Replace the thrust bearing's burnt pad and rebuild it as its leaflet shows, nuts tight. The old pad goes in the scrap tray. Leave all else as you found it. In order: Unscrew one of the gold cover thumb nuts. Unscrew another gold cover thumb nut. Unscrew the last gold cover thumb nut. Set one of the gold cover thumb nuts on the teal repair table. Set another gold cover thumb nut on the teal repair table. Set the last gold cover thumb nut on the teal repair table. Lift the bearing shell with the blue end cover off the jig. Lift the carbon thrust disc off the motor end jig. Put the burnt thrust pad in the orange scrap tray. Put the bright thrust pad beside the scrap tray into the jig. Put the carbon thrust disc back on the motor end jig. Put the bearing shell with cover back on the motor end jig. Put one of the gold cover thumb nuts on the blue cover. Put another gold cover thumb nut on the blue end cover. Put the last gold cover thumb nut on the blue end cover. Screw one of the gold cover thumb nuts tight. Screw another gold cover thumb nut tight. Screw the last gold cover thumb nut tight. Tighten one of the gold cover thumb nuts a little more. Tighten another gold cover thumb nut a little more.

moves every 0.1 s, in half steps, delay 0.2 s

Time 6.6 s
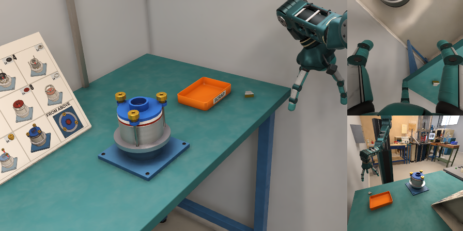C531 R592644515500600500407500537148t500416653i573542653m427542653e598577460

hold
R500500502496500500500t500505500i496498500m504498500
R500500502488500501500
R487502508496510502500i496498500m504498500
R468506516516528502500t500503500i497498500m503498500
R452506520532544498500t500505501i493496502m507496502
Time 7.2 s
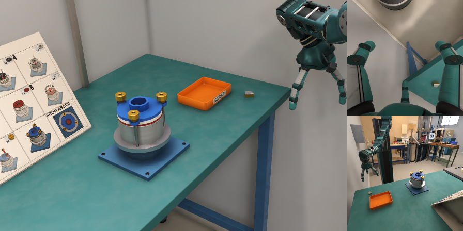C531 R590645516499600498409500542141t500421653i568539653m432539653e597571464

R446504521540556497500t500521503i472484503m528484503
R446500517542564497500t500501501i497498501m503498501
R449498508542568497500t500514501i481489500m519489500
R454496500538570497500t500489497i515509496m485509496
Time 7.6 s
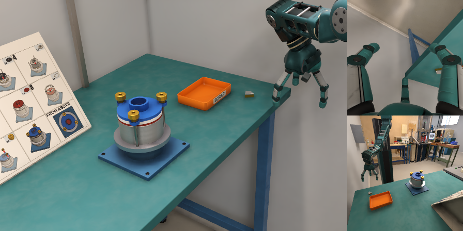C531 R581646520505598522429488569107t500434655i551530656m448530656e592572461

R460494489536570498500i513507497m487507497
R463490478532572498500
R462488468530574498500
R460488457526574499500t500499500
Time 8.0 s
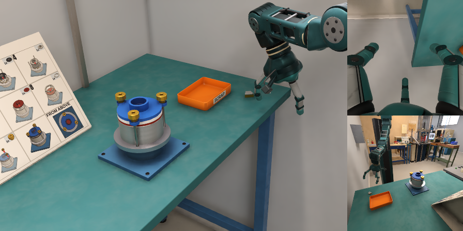C531 R573644519523589539470468590133t500424653i564537653m436537653e587575456

R459488443524574499500
R455484429520576500500
R450480420518574500500
R449478412514570500500
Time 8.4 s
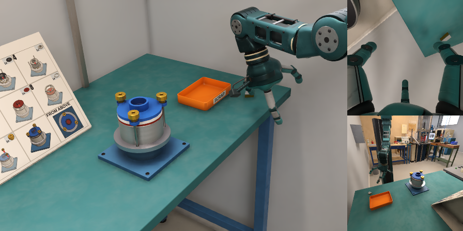C531 R564641507545582536518452586136t500423652i566538653m434538653e581577450

R448476406510564501500
R444474406508556503500
R442474408507548505500
R440474409505542509500
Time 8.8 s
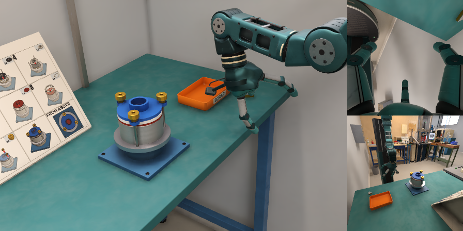C531 R553636488557580519553446565136t500423652i566538653m434538653e576580442

R436474409503538510500
R437474411501532512500
R435470415502528514500
R434468420502524520500
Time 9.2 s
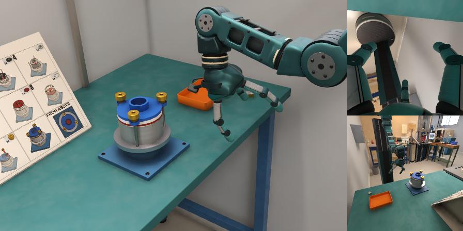C531 R538630467554584505574449544136t500423652i566538653m434538653e572583435

R426468423503520526500
R424466425504516530500
R423462431504512532500
R427456430502510534500
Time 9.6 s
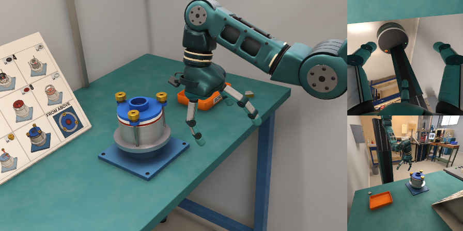C531 R524624453541591502586461533136t500423652i566538653m434538653e570585427

R430450426500506536500
R436448423498504536500
R445450428498504534500
R458456441498502529500
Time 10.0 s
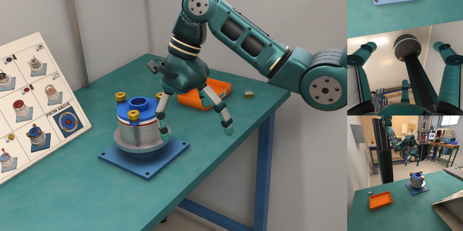C531 R506613436513599501595487528136t500423652i566538653m434538653e568586420

R474466457497500521500
R487480475498500512500
R495492491
R500498498
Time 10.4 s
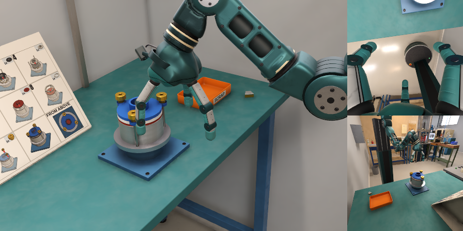C531 R501607428500600500596500527136t500423652i566538653m434538653e568588416

hold
hold
B504500497
B515500488
B531499476
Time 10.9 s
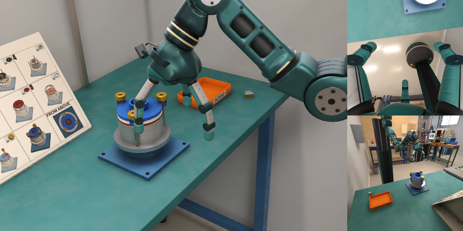C531 R501607428500600500596500527136t500423652i566538653m434538653e568588416

R493504507 B545499465
B555498457
B560497453
R499502504 B561497452
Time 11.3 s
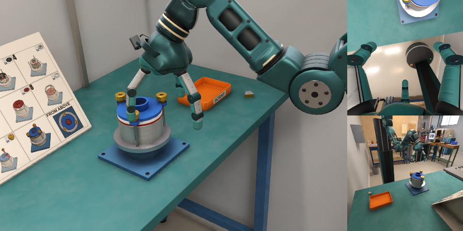C531 R492606443500600500598500520136t500423652i566538653m434538653e556588429

B556498458
B547498464
B535499473
R503496496 B520499485
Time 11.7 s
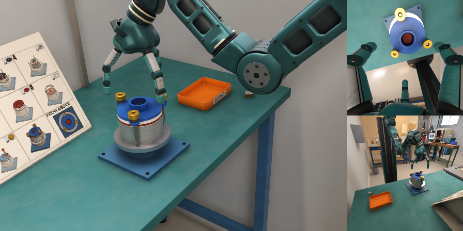C531 R477607477500600500600500506136t500423652i566538653m434538653e540588450

R503496494
hold
hold
hold
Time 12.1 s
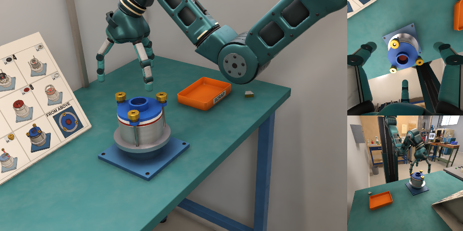C531 R474607483500600499600500503136t500423652i566538653m434538653e537588454

hold
hold
R500506500502500480500
R503508496502500466500
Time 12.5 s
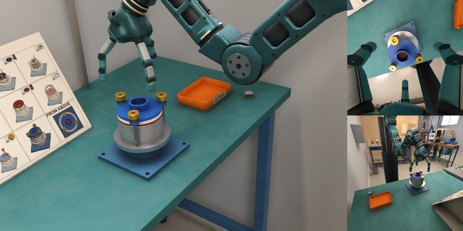C531 R475607482500600500600500503136t500423652i566538653m434538653e537588454

R501504494502498471500
hold
R500500500500500498500
hold
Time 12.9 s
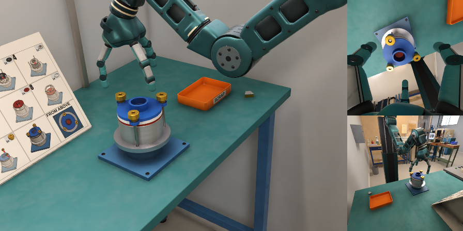C531 R476608482518598501598482504136t500423652i566538653m434538653e531583454

hold
hold
hold
hold
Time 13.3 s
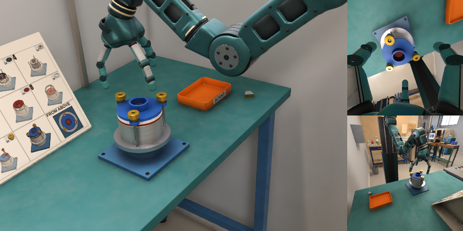C531 R476608482518598500598482503136t500423652i566538653m434538653e531583454

hold
hold
R501520510500510502500
R500540516502520502500
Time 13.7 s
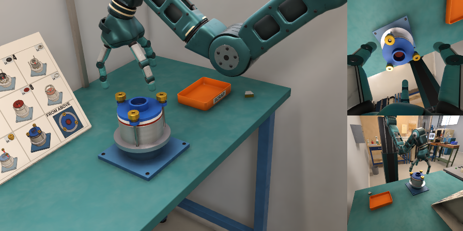C531 R476608482517598500598483503136t500423652i566538653m434538653e531583454

R500550514502518500500
R500542504
R514524500
R526508495
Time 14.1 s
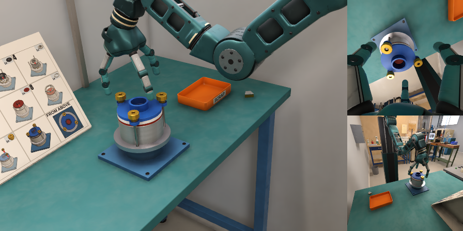C531 R476616484517598499598483493136t500423652i566538653m434538653e534586453

R528498482
R526500469
R533500474t500506502
R541500491t500508502
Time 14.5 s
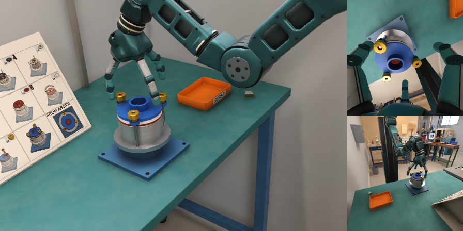C531 R481618480517599500598483493140t500418651i566538653m434538653e538590451

R531500518t500508502
R513500537
R496500551
R485502554
